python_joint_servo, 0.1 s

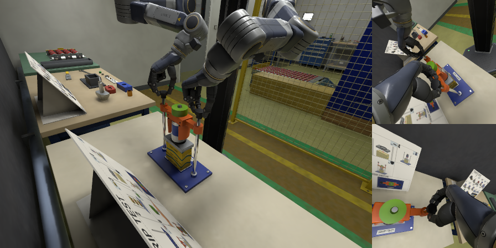R joints 17 83 -100 95 54 -105 131, 479 -104 290, 0 0 -100, 59 -80 0, 26, tips 13 25 124, 24 66 126, 6 67 125, -10 43 56, -22 42 51. L joints 9 74 -63 33 95 -99 -102, 562 67 289, 0 -1 -100, 57 82 -1, 25, tips 16 -26 124, 25 -66 125, 7 -67 125, -11 -43 56, -22 -42 51. Torso joints 699. Base. Camera 1007 198 517, -80 -31 -51, -39 92 5
right.servo_j([0.301, 1.445, -1.751, 1.657, 0.950, -1.840, 2.291])
right.gripper.move(0.026)
right.move_thumb(0.013, 0.025, 0.124)
right.move_index(0.024, 0.066, 0.126)
right.move_middle(0.006, 0.067, 0.125)
right.move_ring(-0.010, 0.043, 0.056)
right.move_little(-0.022, 0.042, 0.051)
left.servo_j([0.153, 1.285, -1.095, 0.571, 1.656, -1.725, -1.782])
left.gripper.move(0.025)
left.move_thumb(0.016, -0.026, 0.124)
left.move_index(0.025, -0.066, 0.125)
left.move_middle(0.007, -0.067, 0.125)
left.move_ring(-0.011, -0.043, 0.056)
left.move_little(-0.022, -0.042, 0.051)
torso.move(0.699)
base.move(0.000, 0.000, 0.000)

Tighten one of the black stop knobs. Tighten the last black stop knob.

right.servo_j([0.347, 1.506, -1.812, 1.735, 0.939, -1.716, 2.182])
right.gripper.move(0.030)
right.move_thumb(0.014, 0.023, 0.124)
right.move_index(0.024, 0.069, 0.126)
right.move_middle(0.006, 0.069, 0.125)
right.move_little(-0.021, 0.041, 0.051)
left.servo_j([0.237, 1.238, -1.082, 0.722, 1.637, -1.633, -1.572])
left.gripper.move(0.029)
left.move_thumb(0.015, -0.024, 0.124)
left.move_index(0.024, -0.069, 0.125)
left.move_middle(0.007, -0.070, 0.125)
left.move_ring(-0.010, -0.043, 0.056)
